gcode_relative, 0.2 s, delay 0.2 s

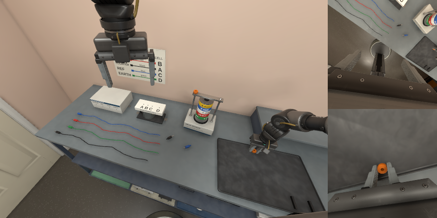R 441 -568 21, -1 0 -100, 41 91 0, 25. L 453 59 529, 0 0 -100, 0 -100 0, 110. Base. Camera 131 -7 740, 69 -6 -72, -9 -100 0

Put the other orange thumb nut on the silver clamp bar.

T1 G91 G1 X3.5 Y3.3 Z24.7 A0.0 B0.1 C2.0 S13.5
